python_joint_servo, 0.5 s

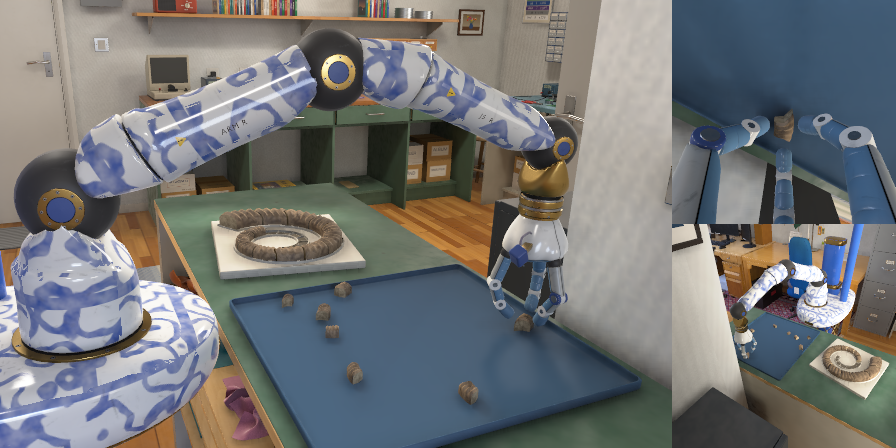R joints 10 59 0 55 1 66 -105, 678 -86 36, 0 0 -100, -7 100 0, 35, tips 0 -26 147, 22 12 147, -22 13 147. Torso joints 529. Base. Camera 78 -716 441, 39 86 -32, 91 -41 2
arm.servo_j([0.174, 1.021, 0.000, 0.961, 0.023, 1.158, -1.828])
arm.gripper.move(0.035)
arm.move_thumb(0.000, -0.026, 0.147)
arm.move_index(0.022, 0.012, 0.147)
arm.move_middle(-0.022, 0.013, 0.147)
torso.move(0.529)
base.move(0.000, 0.000, 0.000)

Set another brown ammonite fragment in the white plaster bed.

arm.servo_j([0.175, 1.041, 0.002, 0.972, 0.021, 1.128, -1.827])
arm.move_middle(-0.021, 0.012, 0.146)
